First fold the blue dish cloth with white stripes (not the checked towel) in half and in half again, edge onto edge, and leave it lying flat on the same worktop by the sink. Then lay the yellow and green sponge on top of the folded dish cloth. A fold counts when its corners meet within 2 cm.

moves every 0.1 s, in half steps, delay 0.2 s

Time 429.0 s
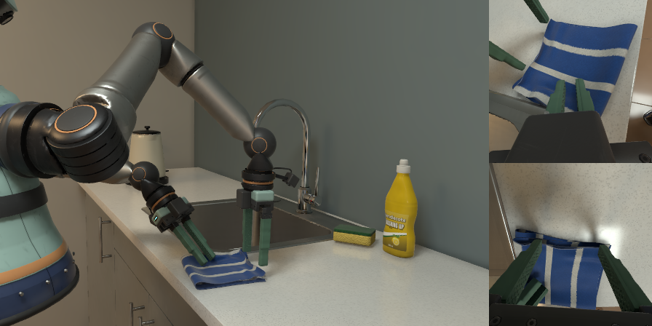C508 R508581479497600499535500406079e455475479 L485587480563570466435524427014e376536512

R496472499497500510500
hold
hold
hold
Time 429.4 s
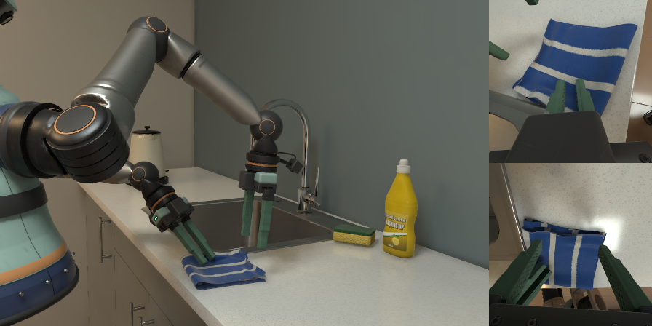C508 R508574478491600497535500406079e455473478 L485587480563570466435524427014e376536512

R519490526503508488500e492498500 L496478505499502502500
R543482554509516478500 L490456514
R555480574511520468500 L479446521
R568482589513522464500 L467444526501502502500
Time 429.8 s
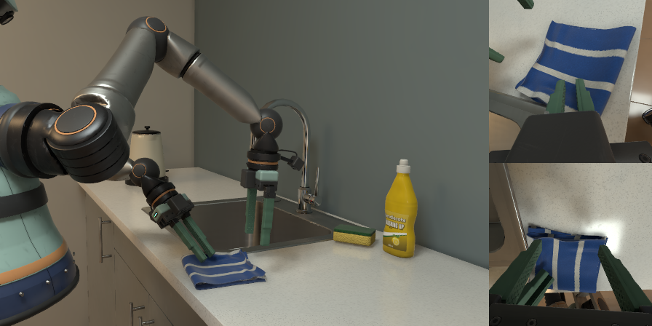C508 R512572484499600500530500404079e453474478 L484582482563570466435523428014e375534513

R575486599513524462500 L460446530501504502500
R580490603513524462500 L453452532501504502500e458468529
R580496603513524462500 L446460536501506504500e454470528
R583500601513524462500 L440460541501506504500
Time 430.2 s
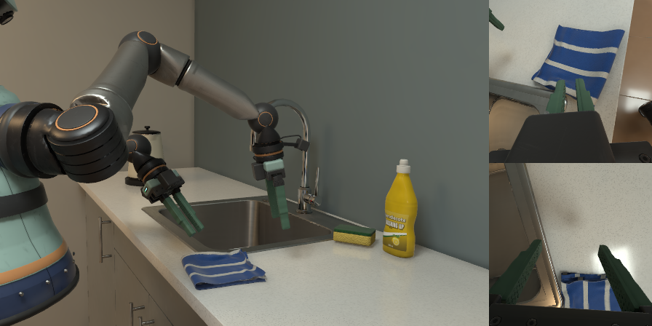C508 R528569505527596507513503401079e449483485 L475571488561571465433523429014e367527519

R591504595513522464500 L430460546502506507500
R598506585513520464500 L420460552502508507500
R599510560511518470500 L415462554502508507500
R595514540509514476500 L415466554502508507500e432478518
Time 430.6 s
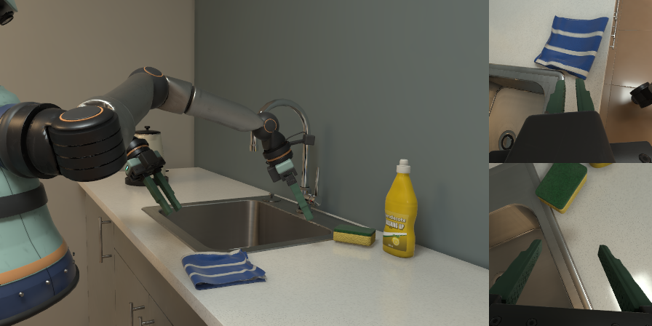C508 R548569526553585508497511401079e453502492 L460562498556574464429521433014e354522525

R582514520508510481500 L426470547502506507500
R565510504506506487500 L441478539503506505500
R538504499504504493500 L467488522
R515502498 L488496507499502502500
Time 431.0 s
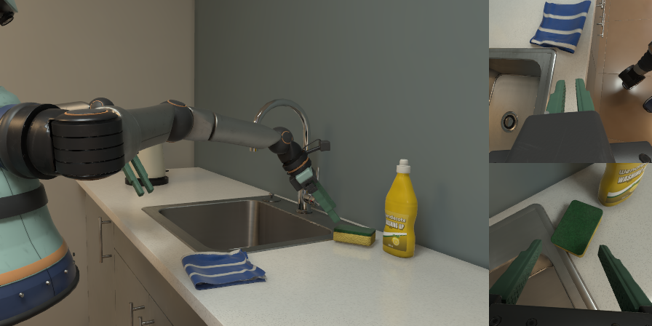C508 R565572531564576507491517402079e466515491 L444555509552577463425520437014e341519528

hold
hold
hold
hold
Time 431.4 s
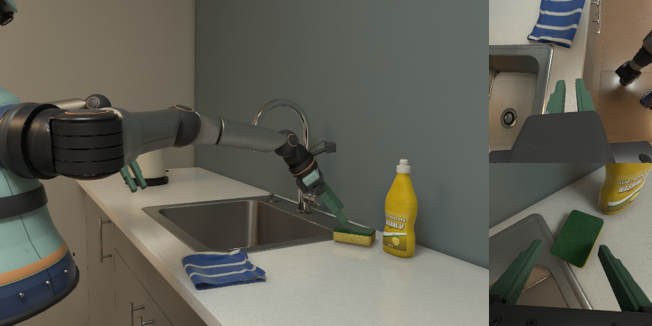C508 R567572531565576507490518402079e467516490 L442555510551577462424519437014e341519528

R518516497500502500500
R536534492500506500500
R538544490500506500500 L502502501
R528544496500504500500
R518540497
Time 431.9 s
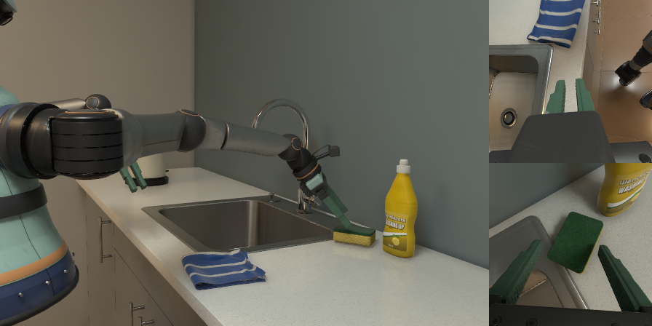C508 R572577530565576505488517402079e475522487 L442555510551578462424519437014e341519528

R511534497
R504520499
hold
hold
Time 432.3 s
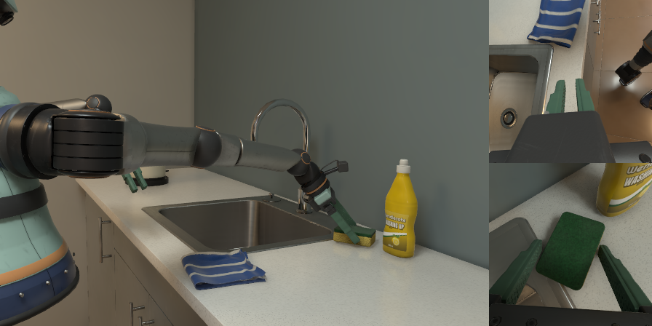C508 R575585529565576504486517402079e480527484 L442555510551578462424519437014e341519528

R499500502500500500490
R500500500500500500490
R500500500500500500490
R499500502500500500490
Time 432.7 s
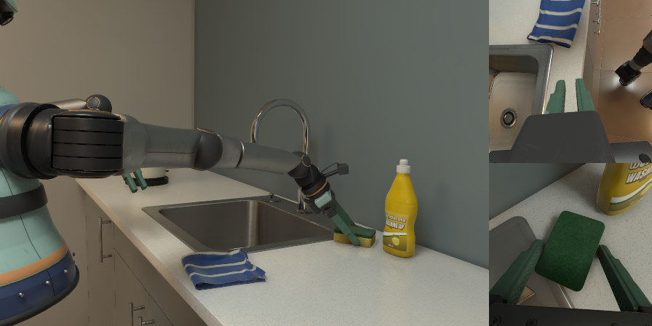C508 R575585530565576504486517402070e480527484 L442555510551578462424519437014e341519528

R500500500500500500490
R500500500500500500490
R500500500500500500490
hold
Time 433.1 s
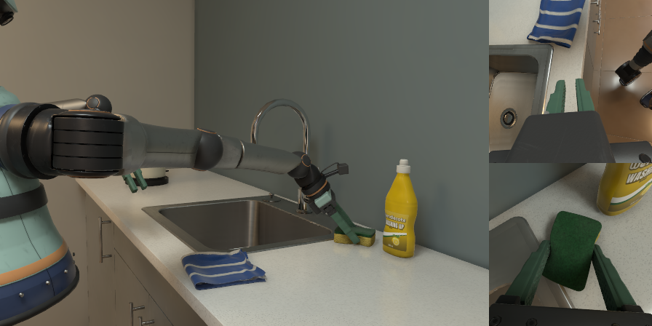C508 R575585530565575505486518402052e480527484 L442555510551578462424519437014e341519528

R498498499
R496490501
hold
R500496500
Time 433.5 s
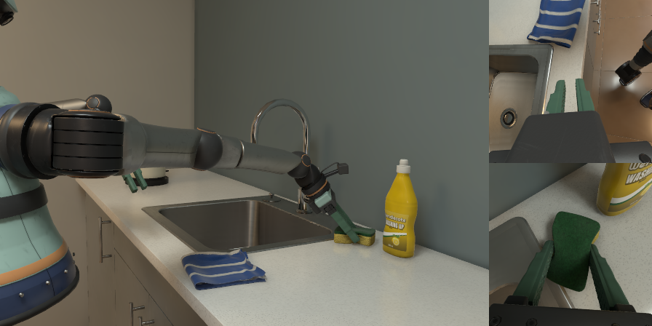C508 R575585530565575504486518403046e479526485 L442555510551578462424519437014e341519528

hold
R500500500
R498498499
R486482498500512500500
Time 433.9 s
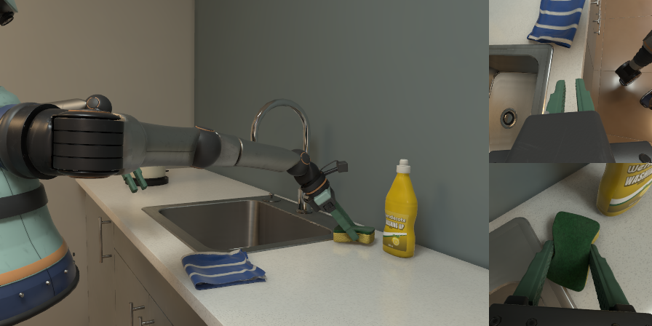C508 R575584530565576504486517402046e479526485 L442555510551578462424519437014e341519528

R470460495499526502500
R456448487499536502500
R447450474498544501500
R442458464497548503500
